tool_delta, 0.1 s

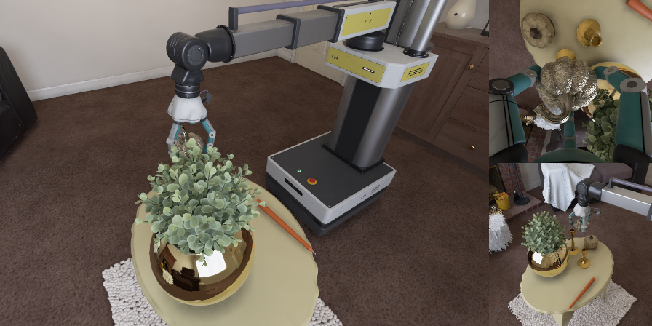R -135 434 586, -7 99 -9, 55 -4 -84, 85, tips 0 -56 146, 43 22 147, -42 22 147. Camera 1198, 3 64 77, 100 -5 0

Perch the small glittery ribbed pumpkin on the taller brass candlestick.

R457506504500499499485t500510500i489491499m510493498
